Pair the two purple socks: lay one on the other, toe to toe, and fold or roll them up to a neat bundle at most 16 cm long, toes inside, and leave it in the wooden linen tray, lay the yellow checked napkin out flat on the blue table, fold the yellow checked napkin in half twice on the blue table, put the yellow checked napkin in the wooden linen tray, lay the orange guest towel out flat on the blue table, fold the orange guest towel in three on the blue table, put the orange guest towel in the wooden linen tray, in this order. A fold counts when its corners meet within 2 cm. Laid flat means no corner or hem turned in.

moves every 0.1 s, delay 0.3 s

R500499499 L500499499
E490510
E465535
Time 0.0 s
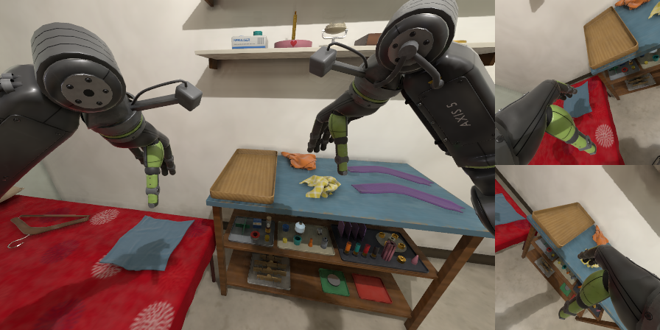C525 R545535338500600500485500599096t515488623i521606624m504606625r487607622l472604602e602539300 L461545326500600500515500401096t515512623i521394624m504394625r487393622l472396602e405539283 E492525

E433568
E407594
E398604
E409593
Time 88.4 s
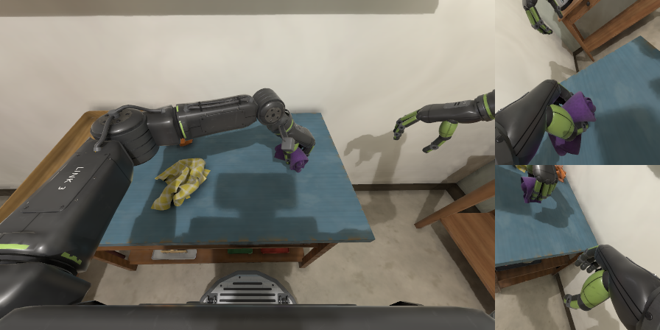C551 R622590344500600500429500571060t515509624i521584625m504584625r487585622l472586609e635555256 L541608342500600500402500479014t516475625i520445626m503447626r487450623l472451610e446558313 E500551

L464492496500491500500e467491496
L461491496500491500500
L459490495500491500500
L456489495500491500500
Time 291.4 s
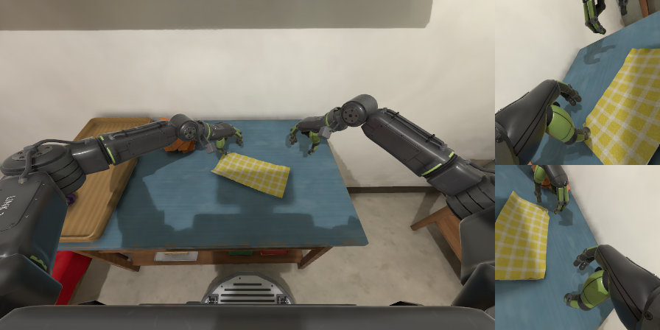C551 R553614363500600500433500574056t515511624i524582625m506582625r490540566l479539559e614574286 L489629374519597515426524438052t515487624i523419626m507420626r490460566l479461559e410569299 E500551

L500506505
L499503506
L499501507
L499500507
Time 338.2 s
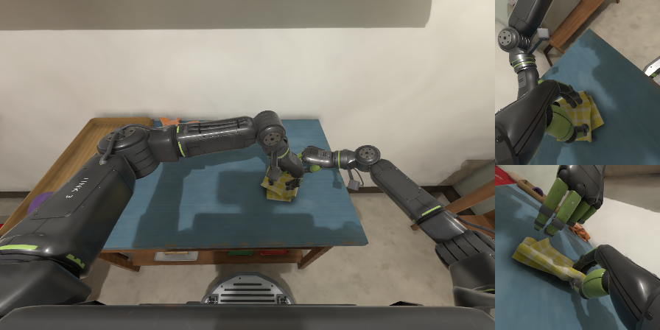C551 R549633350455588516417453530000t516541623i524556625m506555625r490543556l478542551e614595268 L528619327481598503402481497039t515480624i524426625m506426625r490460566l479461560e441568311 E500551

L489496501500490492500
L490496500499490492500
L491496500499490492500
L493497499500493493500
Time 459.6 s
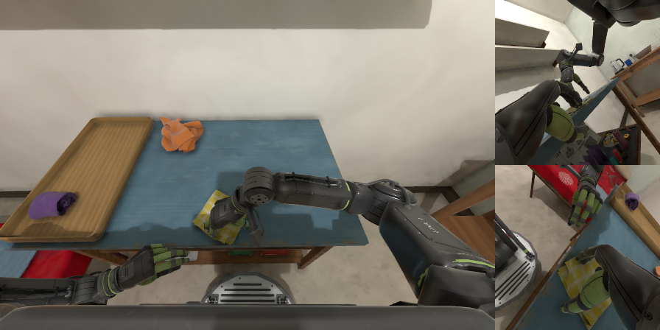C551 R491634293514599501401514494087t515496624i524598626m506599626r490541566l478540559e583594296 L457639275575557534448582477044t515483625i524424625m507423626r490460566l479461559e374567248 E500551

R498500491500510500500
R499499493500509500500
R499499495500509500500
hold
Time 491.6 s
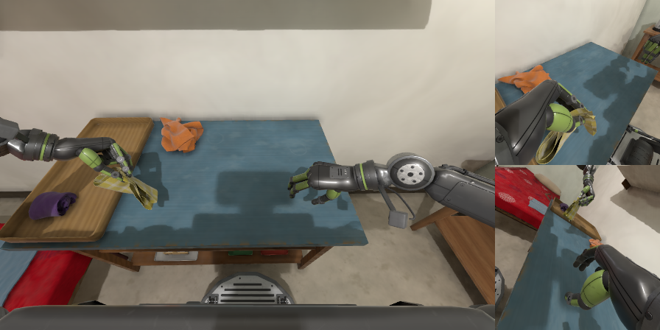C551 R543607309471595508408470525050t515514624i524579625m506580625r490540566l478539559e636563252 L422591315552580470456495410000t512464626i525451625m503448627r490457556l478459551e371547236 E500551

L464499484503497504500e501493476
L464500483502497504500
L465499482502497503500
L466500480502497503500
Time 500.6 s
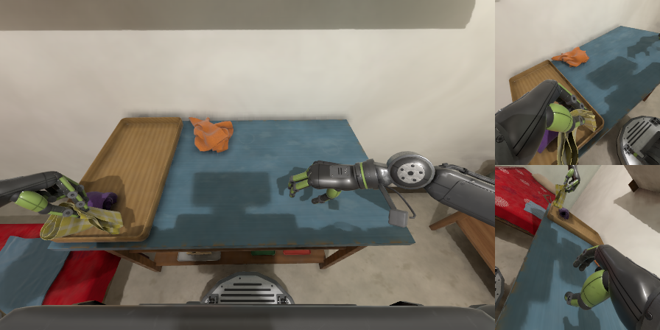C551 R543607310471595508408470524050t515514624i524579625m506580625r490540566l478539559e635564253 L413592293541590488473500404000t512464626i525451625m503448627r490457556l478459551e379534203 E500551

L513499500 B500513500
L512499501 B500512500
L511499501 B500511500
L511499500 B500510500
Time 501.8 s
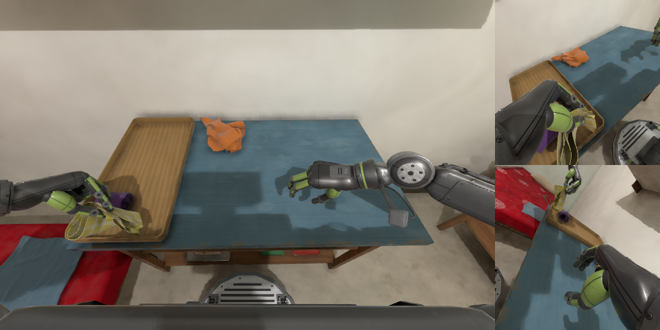C551 R543607309471595508408470524050t515514624i524579625m506580625r490540566l478539559e636564253 L426592293541590489473500404000t512464626i525451625m503448627r490457556l478459551e378532205 E500551

hold
hold
hold
hold
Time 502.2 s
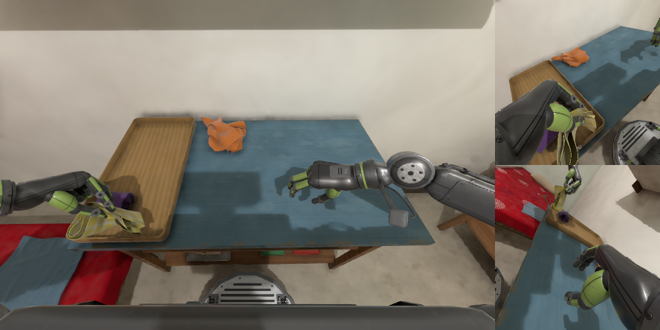C551 R543607310471595508408470524050t515514624i524579625m506580625r490540566l478539559e635564253 L426592293541590489473500404000t512464626i525451625m503448627r490457556l478459551e378532205 E500551

hold
hold
hold
hold
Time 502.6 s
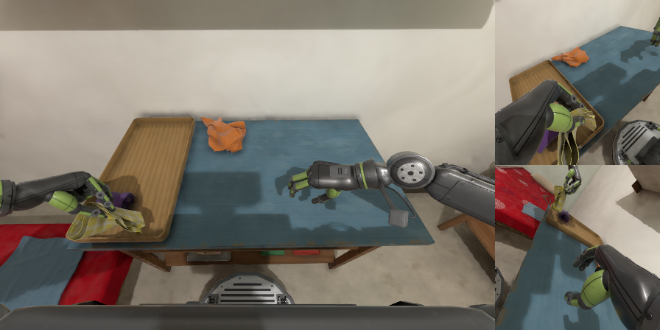C551 R543607309471595508408470524050t515514624i524579625m506580625r490540566l478539559e636564253 L426592293541590488473500404000t512464626i525451625m503448626r490457556l478459551e378532205 E500551

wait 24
L497499502498503497500
L493499504496507494500
L490499505496509492500
L490500505496509492500
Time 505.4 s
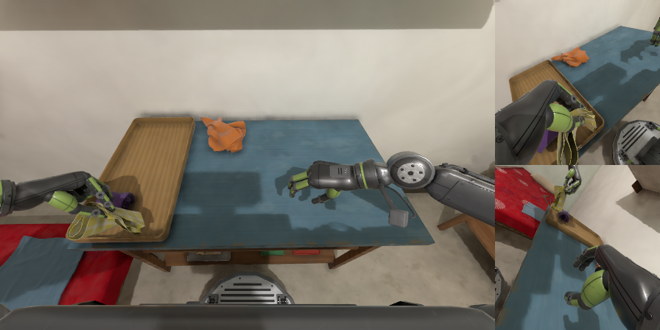C551 R543607310471595508408469524050t515514624i524579625m506580625r490540566l478539559e635564253 L426592293543589487471500404000t512464626i525451625m503448626r490457556l478459551e377532206 E500551

L489500506496508492500
L488499506495508492500
L488499506495509492500
L488499505496509492500
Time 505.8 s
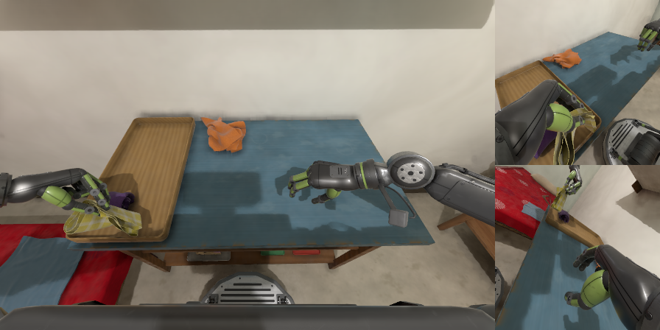C551 R543607309471595508408470524050t515514624i524579625m506580625r490540566l478539559e636564253 L422592294550584477460498408000t512464626i525451625m503448626r490457556l478459551e375538213 E500551

L488499505496508492500
L488499505495508493500
L489500505495509493500
L491500505496509492500
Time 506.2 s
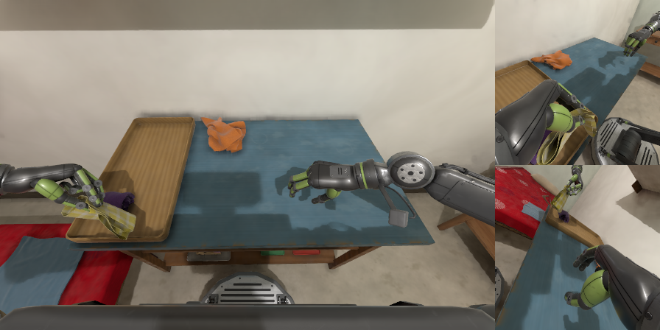C551 R543607309471595508408470524050t515514624i524579625m506580625r490540566l478539559e636564253 L417591296556575465448499414000t512464626i525451625m503448626r490457556l478459551e372542221 E500551

L492500504496509492500
L494499503496508493500
L497499502497505496500
hold
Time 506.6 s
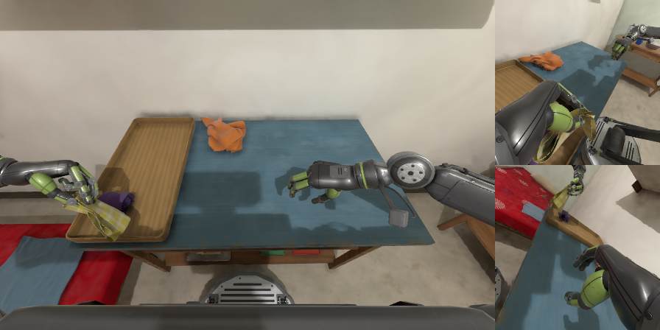C551 R543607309471595508408470525050t515514624i524579625m506580625r490540566l478539559e636564253 L412591298559566453438500422000t512464626i525451625m503448626r490457556l478459551e371546231 E500551

hold
hold
hold
hold
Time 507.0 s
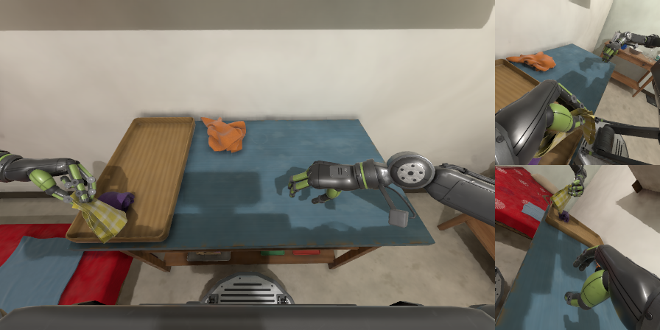C551 R543607309471595508408470525050t515514624i524579625m506580625r490540566l478539559e636564253 L411591298559561447433501426000t512464626i525451625m503448626r490457556l478459551e371548235 E500551

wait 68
L500501498499500501500
L499504497498500502500
L499506495497500503500
L498507494497500503500
L498508494497500502500
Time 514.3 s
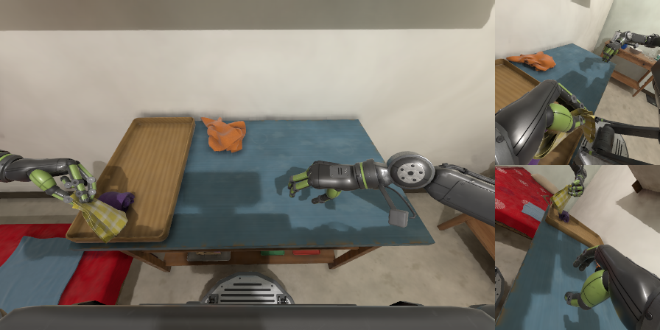C551 R543607309471595508408470525050t515514624i524579625m506580625r490540566l478539559e636564253 L410591298558561447433499426000t512464626i525451625m503448626r490457556l478459551e371548234 E500551

L498508494497500502500
L498507494498500503500
L498507494498500503500
L498506495497500503500
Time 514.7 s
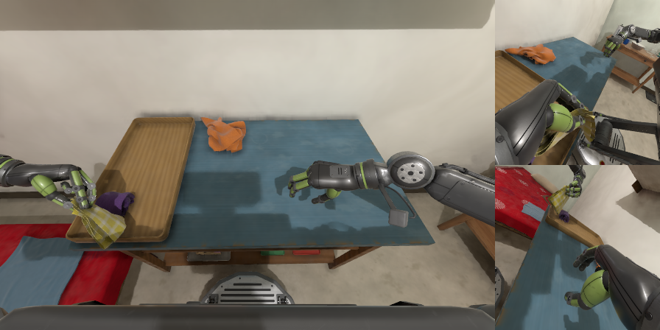C551 R543607309471595508408470524050t515514624i524579625m506580625r490540566l478539559e636564253 L409595295556561444433493426000t512464626i525451625m503448626r490457556l478459551e371548234 E500551

L498504497497500503500
hold
hold
hold
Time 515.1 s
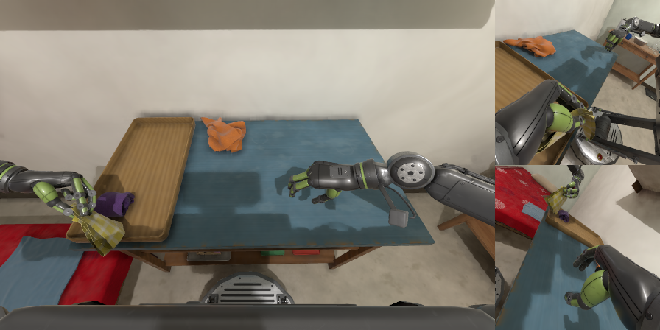C551 R543607309471595508408470524050t515514624i524579625m506580625r490540566l478539559e636564253 L408598293554561442434488426000t512464626i525451625m503448626r490457556l478459551e371547233 E500551

L501499499
hold
hold
hold
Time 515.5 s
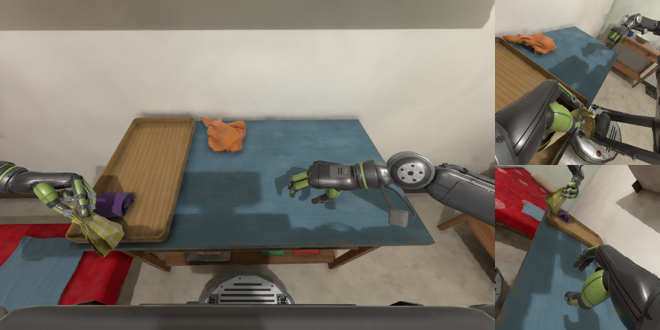C551 R543607309471595508408470524050t515514624i524579625m506580625r490540566l478539559e636564253 L408598293553561441434487426000t512464626i525451625m503448626r490457556l478459551e371547233 E500551

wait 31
L502502503
L504505506
L506507509499500501500
L507506510
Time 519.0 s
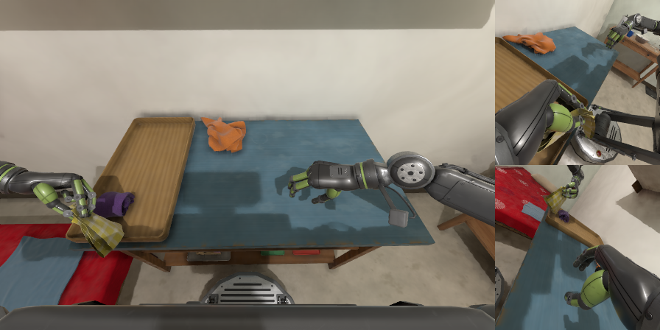C551 R543607309471595508408470524050t515514624i524579625m506580625r490540566l478539559e636564253 L408599293553561441434487426000t512464626i525451625m503448626r490457556l478459551e371548234 E500551

L508505512499500501500
L509503514498500502500
L511503516498500502500
L513503517498500502500
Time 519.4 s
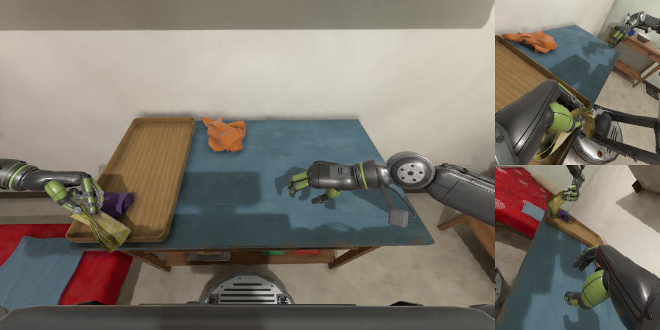C551 R543607309471595508408470525050t515514624i524579625m506580625r490540566l478539559e636564253 L410602297553561440434485426000t512464626i525451625m503448626r490457556l478459551e371550238 E500551

L515505518498500502500
L516507519498500502500
L516510519498500502500
L516512519498500503500
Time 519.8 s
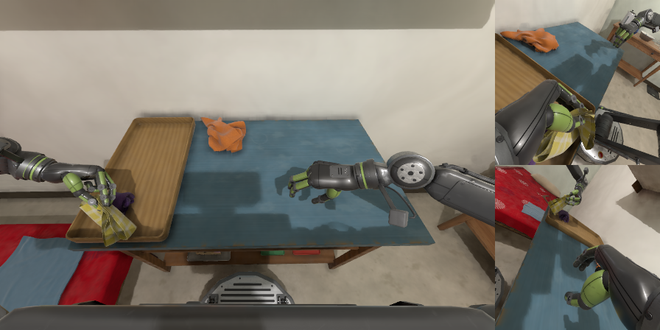C551 R543607309471595508408470525050t515514624i524579625m506580625r490540566l478539559e636564253 L416604305551560438434480427000t512464626i525451625m503448626r490457556l478459551e372553246 E500551

L515513518498500503500
L513514517497500503500
L512515515497500503500
L512516514497500503500
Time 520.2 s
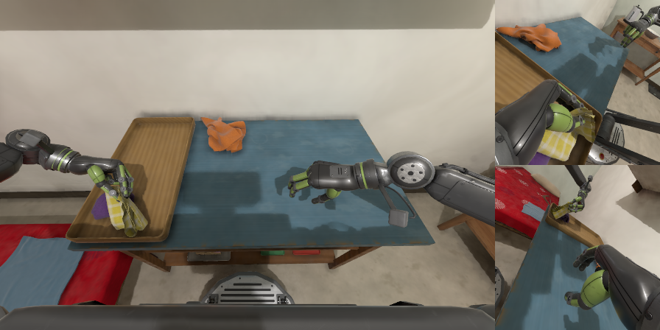C551 R543607309471595508408470525050t515514624i524579625m506580625r490540566l478539559e636564253 L422608312549559436435476428000t512464626i525451625m503448626r490457556l478459551e374558256 E500551

L511516512497500504500e508505519
L510515511497500504500
L509514510497499503500
L509515508497499503500
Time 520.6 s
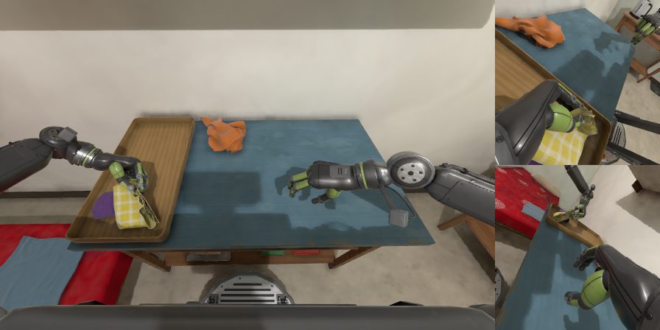C551 R543607309471595508408470525050t515514624i524579625m506580625r490540566l478539559e636564252 L427616319546558432436469430000t512464626i525451625m503448626r490457556l478459551e378562264 E500551

L508515507498500503500
L507514507498500502500
L506513507498500502500
L506512506498500503500
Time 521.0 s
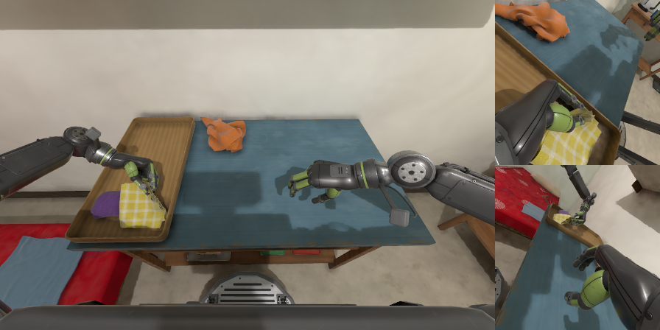C551 R543606309471595508408470525050t515514624i524579625m506580625r490540566l478539559e636563252 L430623323544557430438463431000t512464626i525451625m503448626r490457556l478459551e381564271 E500551

L506510504498500503500
L504508503498500502500
L502504501
hold
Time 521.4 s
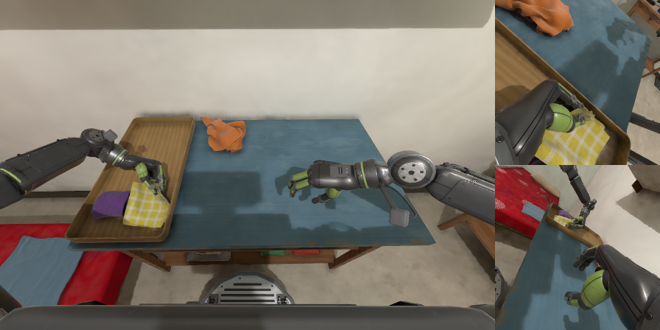C551 R543606309471595508408470525050t515514624i524579625m506580625r490540566l478539559e636563252 L433628326542556428439458432000t512464626i525451625m503448626r490457556l478459551e385567276 E500551

hold
hold
hold
hold
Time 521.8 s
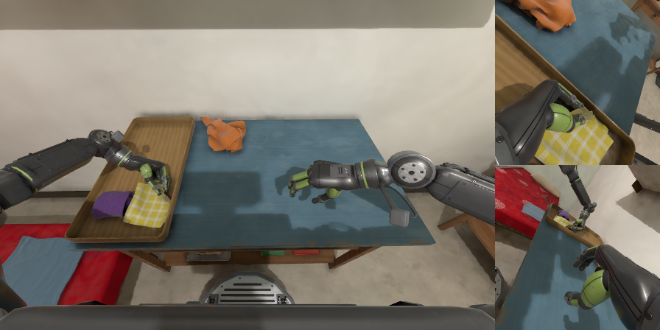C551 R543606309471595508408470525050t515514624i524579625m506580625r490540566l478539559e636563252 L433629327541555428440457433000t512464626i525451625m503448626r490457556l478459551e386568277 E500551

L499499499
hold
hold
hold
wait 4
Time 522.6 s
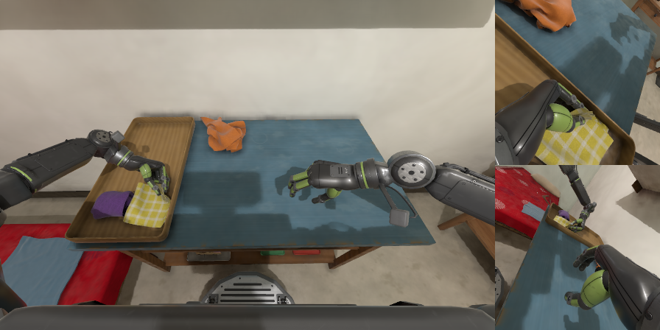C551 R543606309471595508408470525050t515514624i524579625m506580625r490540566l478539559e636563252 L433629327541555428440457433000t512464626i525451625m503448626r490457556l478459551e386568277 E500551

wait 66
L500498501t505479493i497506497m502509495r500501502l500500501
L500499502t504492497i499497500m502500498r500501504l501501505
L501499503t503498499i499494500m502497499r500504507l501503506
L500499502t503505499i500489500m501491499r500502507l501502506
L500498503t502503499i499492499m501494499r500501505
L500498504t501506500i499492500m501493500r500499503l500500503
L500499506r500500502
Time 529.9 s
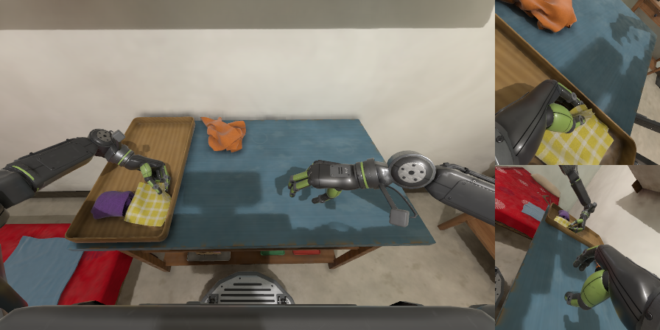C551 R543606309471595508408470525050t515514624i524579625m506580625r490540566l478539559e636563252 L433629328541555428440457433002t514463625i524446625m506445626r490460562l479461556e386568278 E500551

L500499508t500503500m500498500
L501499509m500499500
L501499509
L500499510t500502500i501499500m500499500
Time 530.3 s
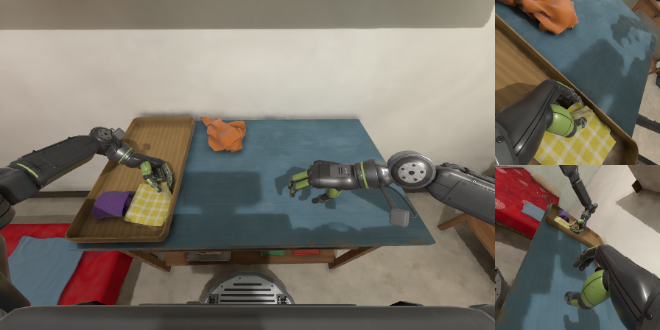C551 R543606309471595508408470525050t515514624i524579625m506580625r490540566l478539559e636563252 L433629330541555427440457433016t515469625i523437625m507437625r490460566l479461560e388569280 E500551

L500499510
L500498510i500499500m500499500
L499496509501500499500i500499500
L497492509502500498500t500501500i500499500m500499500
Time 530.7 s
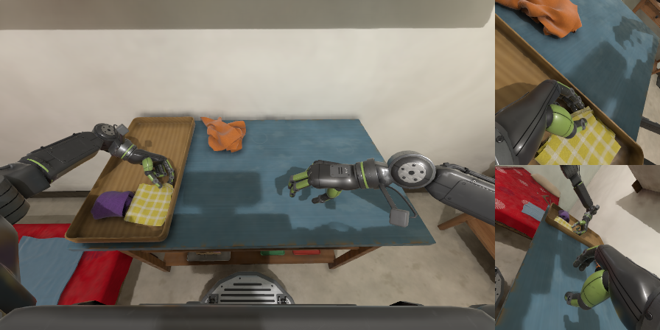C551 R543606309471595508408470525050t515514624i524579625m506580625r490540566l478539559e636563252 L433629335541555428440457433019t515470624i524436625m507436625r490460566l479461560e392570284 E500551

L495488509502500498500i500499500
L493484509503500498500i500499500m500499500
L493482508503500498500
L493482507503500498500t500501500i500499500m500499500e502491505
